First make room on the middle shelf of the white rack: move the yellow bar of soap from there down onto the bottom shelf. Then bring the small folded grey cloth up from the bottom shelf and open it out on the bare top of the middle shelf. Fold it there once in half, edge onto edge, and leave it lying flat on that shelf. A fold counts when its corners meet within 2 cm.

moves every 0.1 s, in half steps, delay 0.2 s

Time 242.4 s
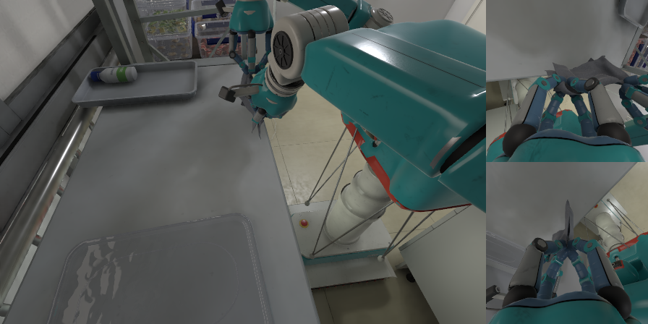C550 R506561367501599484600497492002t500491621i507500620m500507620r496500619e526534440 L509572345481586547417461539003t500510623i511500623m500493623r492500623e556527258

R511504488503532495500 L505486484483508493500
R511504488503532497500 L505488484484510495500
R511504490501530497500e504490494 L506488487484510495500
R509504490501528497500e504490494 L504488488484508495500
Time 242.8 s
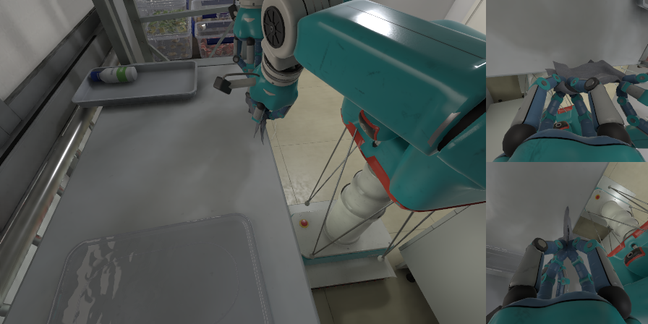C550 R508563364501599486594494467002t500491621i507500620m500507620r496500619e526534437 L510570341489592536418471549003t500510623i511500623m500493623r492500623e555525261

R508502491501526496500e502496493 L504490488486506496500
R507502489501524496500e501496491 L505490490488506496500
R507502489501522497500 L505490490488506496500
R508500493501520497500 L506490492488506496500
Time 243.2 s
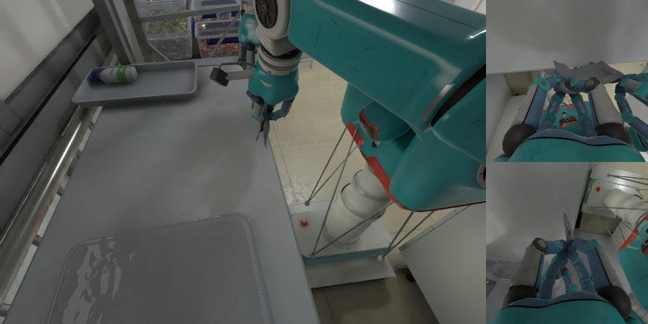C550 R509564362501599487585492448002t500491621i507500620m500507620r496500619e526532436 L511568338494596527420480557003t500510623i511500623m500493623r492500623e555524265

R505500496501512497500
hold
hold
hold
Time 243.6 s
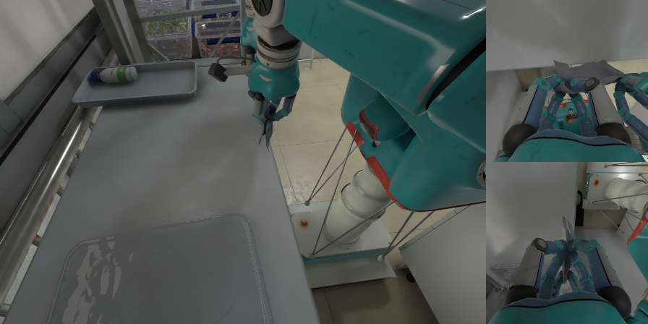C550 R510565360502599488578491439002t500491621i507500620m500507620r496500619e527532435 L512567336498598520422486560003t500510623i511500623m500493623r492500623e554523267

hold
hold
hold
hold
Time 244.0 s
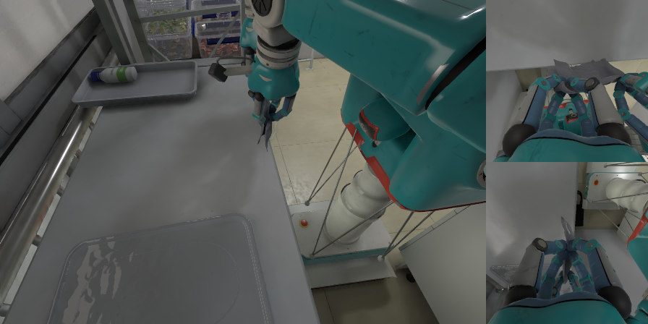C550 R510565360502599488578491439002t500491621i507500620m500507620r496500619e527532435 L512567336498598520421486560003t500510623i511500623m500493623r492500623e554523267

hold
hold
hold
hold
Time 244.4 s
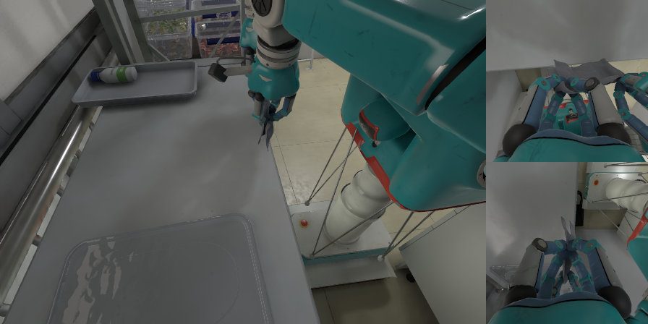C550 R510565360502599488578491439002t500491621i507500620m500507620r496500619e527532435 L512567336498598520421486560003t500510623i511500623m500493623r492500623e554523267

hold
hold
hold
hold
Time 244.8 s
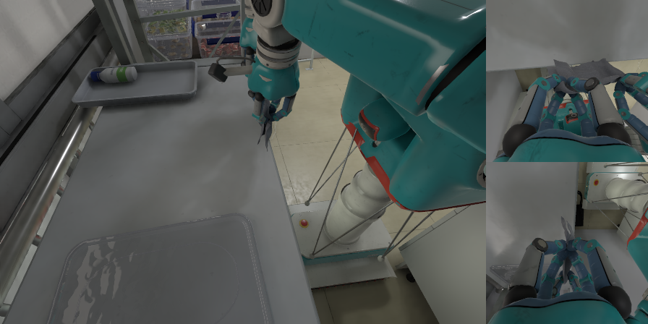C550 R510565360502599488578491439002t500491621i507500620m500507620r496500619e527532435 L512567336498598520421486560003t500510623i511500623m500493623r492500623e554523267

hold
hold
hold
hold
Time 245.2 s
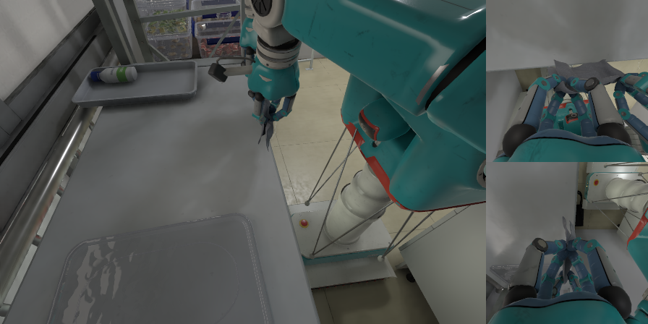C550 R510565360502599488578491439002t500491621i507500620m500507620r496500619e527532435 L512567336498598520421486560003t500510623i511500623m500493623r492500623e554523267

hold
hold
hold
hold
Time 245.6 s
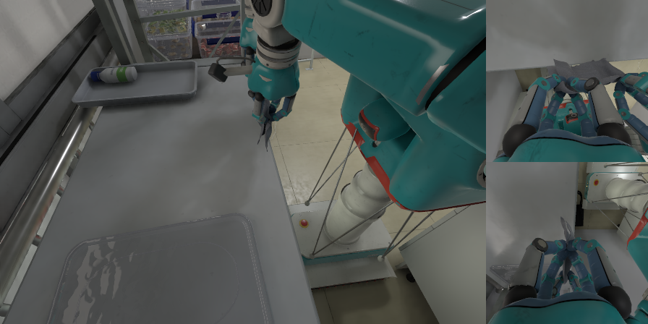C550 R510565360502599488578491439002t500491621i507500620m500507620r496500619e527532435 L512567336498598520421486560003t500510623i511500623m500493623r492500623e554523267

hold
hold
hold
R489496499500500506500 L487496498500500506500
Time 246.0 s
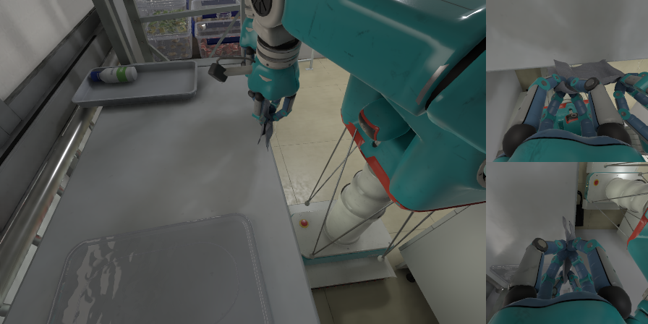C550 R510565360502599488578491439002t500491621i507500620m500507620r496500619e527532435 L512567336498598520421486560003t500510623i511500623m500493623r492500623e554523267

R472494497499502511500 L472496497499500511500
R454494495499502515500 L454496495499498515500
R441494493498502520500 L439494493498498520500e496498514
R429492490498500524500 L428492493498498524500i489500494
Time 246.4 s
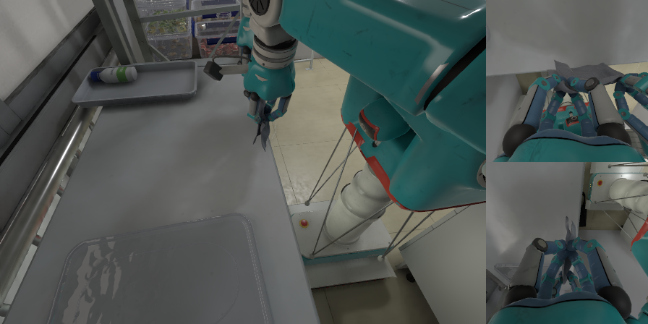C550 R506564360496599487578495438002t500491621i507500620m500507620r496500619e527532434 L507567335493598520422482560003t500510623i511500623m500493623r492500623e554523268

R421492491496500527500e501498485 L422492493496498527500
R417496492497502528500e500500487 L416496490496496527500
R415500493497502528500e497506484 L416500490497496528500
R419504492496502527500e497510484 L421504491498498526500
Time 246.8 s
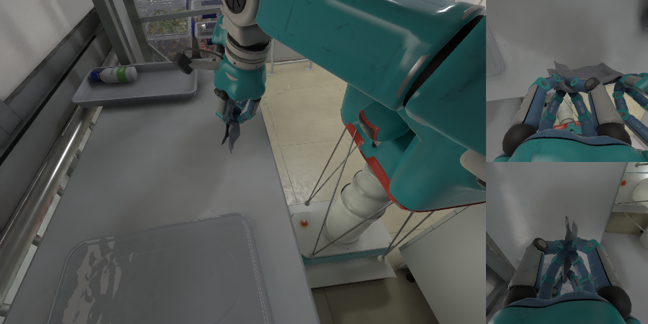C550 R486564358476596485577510437002t500491621i507500620m500507620r496500619e527532430 L487566333473595517426468559003t500510623i511500623m500493623r492500623e551524272

R425504492498502524500 L425506492498498524500
R434508493498500520500 L432508491498498520500t500492496
R443514494497500516500 L443512494499498515500r512500494
R456520496498502511500 L456518496499498511500
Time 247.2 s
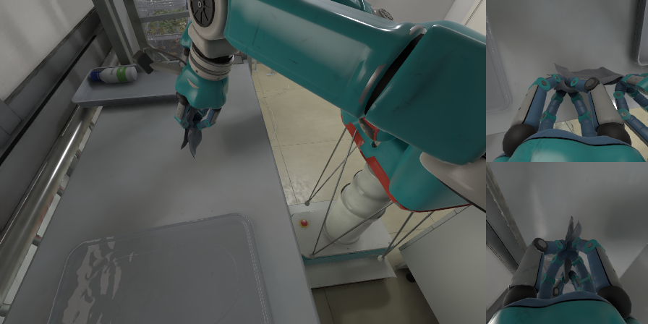C550 R471565356461591484574520436002t500491621i507500620m500507620r496500619e526534426 L472567331458589515431458559003t500510623i511500623m500493623r492500623e547528276

R470520498499502509500 L470520498501500508500
R493518498 L493520498r511500494
R513516502 L513518500t500493496i490500494r510500494
R529516505 L528516503i491500495m500510495
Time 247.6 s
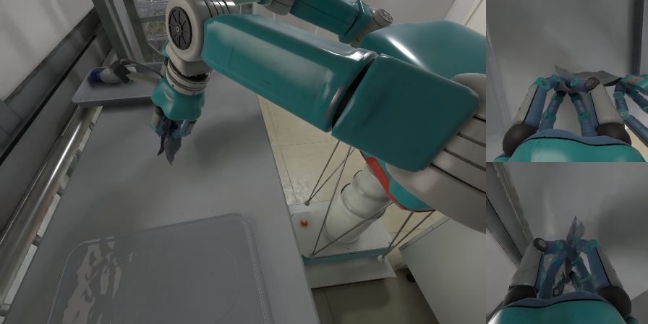C550 R461570355455588483572525435002t500491621i507500620m500507620r496500619e524538424 L463572330452586515434453559003t500510623i511500623m500493623r493500624e545531277

R535516505 L537514504r509500495
R542516505 L543514502i490500495r510500495
R546516505e501494529 L546514504t500492496i489500494m500511494r511500494
R549516507e503492527 L548516505
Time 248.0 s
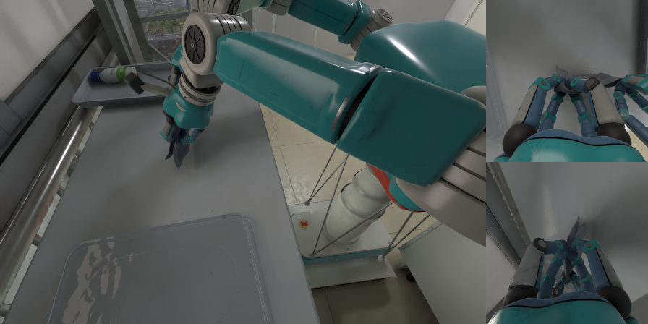C550 R467574356454587483572525435002t500491621i507500620m500507620r496500619e524538430 L469576331451586515434453558003t500510623i511500623m500493623r492500623e547530272

R551516506e502494525 L551516506
R553522505 L551518506
R550524504 L548522505
R546526505500500500500 L546526504498498501500t500493496
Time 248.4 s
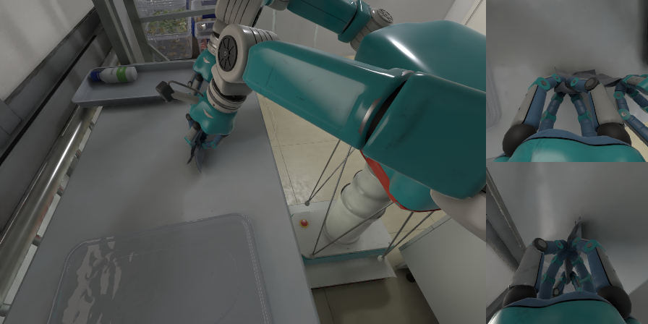C550 R479579357454587483572526435002t500491621i507500620m500507620r496500619e524537436 L480581332451586515434452558003t500510623i511500623m500493623r492500623e551527268

R546528505499500503500 L544528504499498503500i490500495
R546530505499500504500 L544528504499500504500
R544530504 L542528505e509492495
R541530503501500502500 L539526504499500504500t500492496i489500494
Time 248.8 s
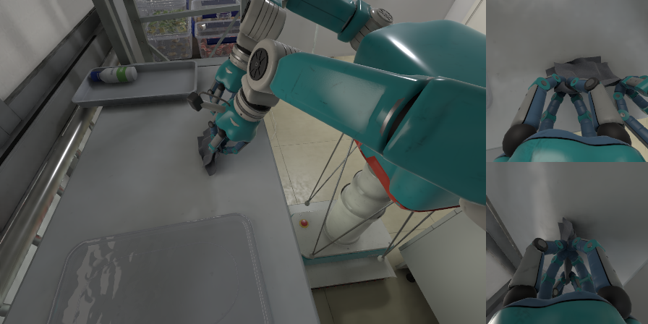C550 R488585358453586483571526435002t500491621i507500620m500507620r496500619e524538440 L489587333450585514435452558003t500510623i511500623m500493623r492500623e553527265

R538528506499500504500 L537524504
R535520505e501498504 L535518503499500503500
R535516503499500503500e503494501 L533514504499500503500
R530512502 L528510503
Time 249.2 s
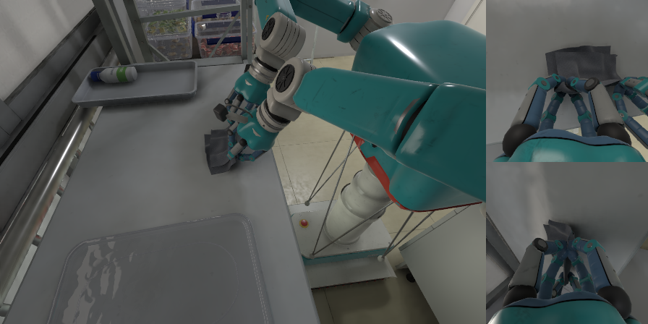C550 R497592359450585483571528435002t500491621i507500620m500507620r496500619e524539441 L497593334447584514436450558003t500510623i511500623m500493623r492500623e554525264

R527508504501500502500 L526508502501500502500
R520506504 L520504502
R515502501 L515502501t500493496
R509500501 Li490500495
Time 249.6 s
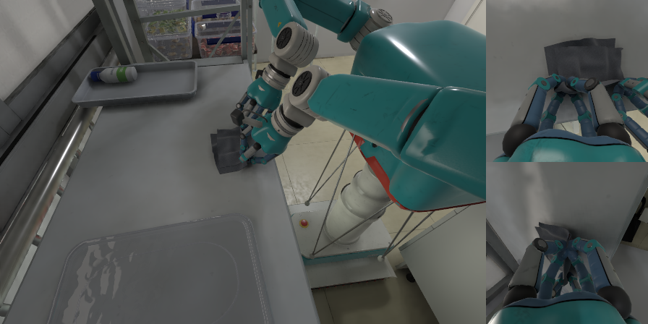C550 R502595360449584483570529435002t500491621i507500620m500507620r496500619e524539441 L502595335446583514437449558003t500510623i511500623m500493623r492500623e554525264

hold
Li489500494
Lt500492496
hold
Rt500505497i491500494m500492495r505500496 Lt500498497i495500496m500504496r504500496
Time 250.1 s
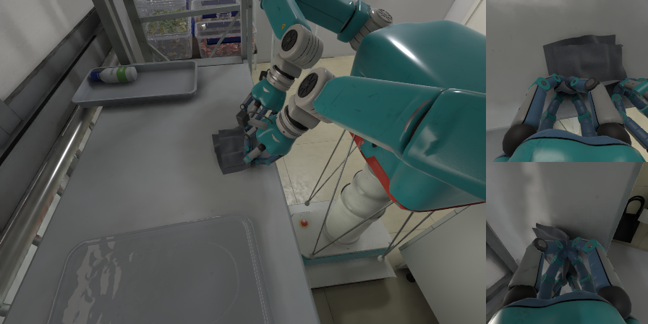C550 R503595360449584483570529435002t500491621i507500620m500507620r496500619e524539441 L503596335446583514437449558003t500510623i511500623m500493623r492500623e554525264

Rt500493501i506500500m500507501r491500502 Lt500509499i507500499m500491499r491500499
Rt500485502i516500502m500517503r481500504 Lt500516500i515500500m500482500r482500500
Rt500485502i517500503m500517503r482500504 Lt500516501i516500501m500480501r481500501
Rr487500503 Lt500509501i511500501m500486501r487500501
Rt500497500i506500501
Lm500493502r498500500
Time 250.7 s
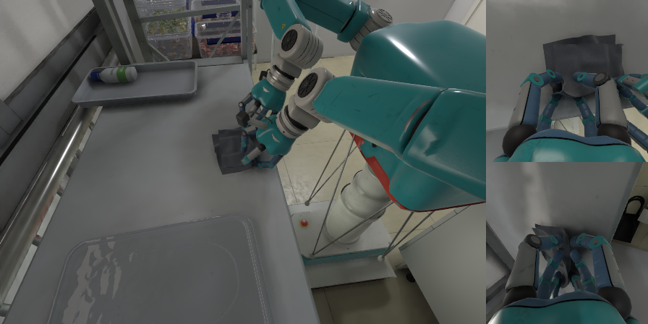C550 R503595360449584483570529435033t500476623i523500623m500523623r478500622e524539441 L503596335446583514437449558034t500526623i525500623m500478622r475500623e554525264

Lm500493502
R502496499 L504498499m500492502
R504494501 L506498500m500491503
R506494500 L506496500m500491503
R506494500 Lm500491503
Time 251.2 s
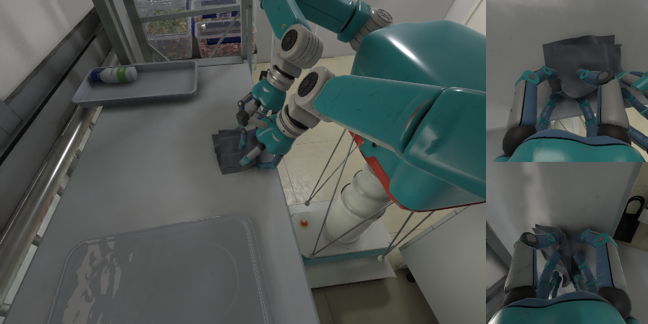C550 R503595360449584483570529435036t500475623i524500623m500525623r476500623e524538441 L504595335446583514437449558037t500527623i527500623m500477622r473500623e555525264

R504494501 L504498501
R504494501 L506496500m500492502
R504494501 L506496500
R504492501 L506496500m500493501
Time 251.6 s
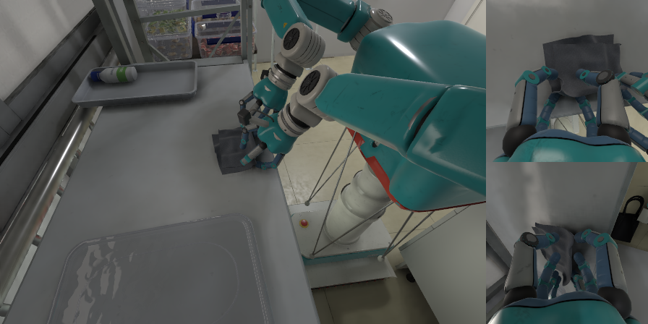C550 R504594360449584483570529435036t500475623i525500623m500525623r476500623e524538441 L504595335446583514437449558039t500527623i527500623m500474623r473500623e555524263

R504492501 L506496500
R506494500 L507494502
R511490501 L511490502m500496501
R518484502 L518486502
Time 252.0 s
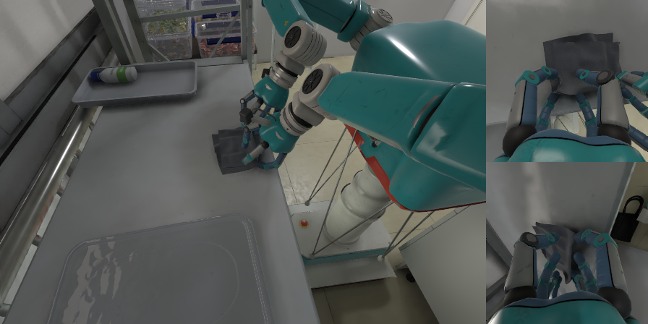C550 R505594360449584483570529435036t500475623i525500623m500525623r476500623e524538441 L505594335446583514437449558043t500527623i527500623m500471624r473500623e555524263

R520478502 L520478502m500502500
R517474501 L515472501m500505499
R509464501 L507464502m500505499
R500456500 L502456499m500504499e517480501
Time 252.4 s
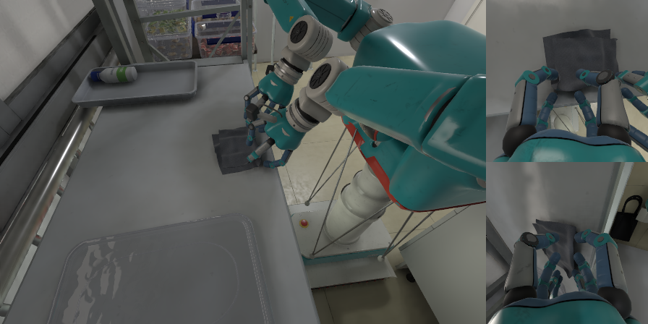C550 R508590361449584483570529435036t500475623i525500623m500525623r476500623e526535441 L508591335446583514437449558045t500527623i527500623m500469624r473500623e557522263

R498458501 L498458501
R500468500 L498466501
R500480500 L500480500
R500492500
